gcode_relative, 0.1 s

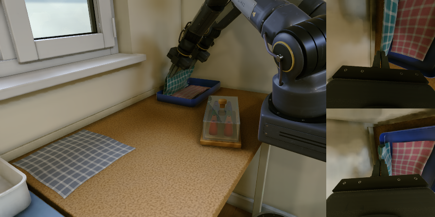R 704 -230 123, 54 7 -84, -83 -12 -54, 2. L 676 -44 122, 54 7 -84, -83 -11 -54, 2. Base. Camera -67 794 397, 64 -67 -37, -73 -68 -4

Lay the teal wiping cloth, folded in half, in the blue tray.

T1 G91 G1 X-4.9 Y-0.7 Z-3.1 A0.0 B0.0 C0.0 S2.3
T2 G91 G1 X-5.1 Y-0.9 Z-3.6 A0.0 B0.0 C0.0 S0.0
